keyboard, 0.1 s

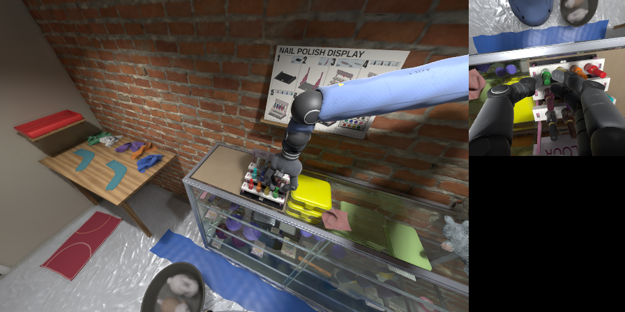R 184 532 423, -4 100 3, -82 -5 57, 14, tips 0 -19 176, 15 17 178, -15 18 178. Base. Head 0 40. Camera 1769, 0 65 76, 100 0 0

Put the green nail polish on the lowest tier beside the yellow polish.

> d10 r12 s7
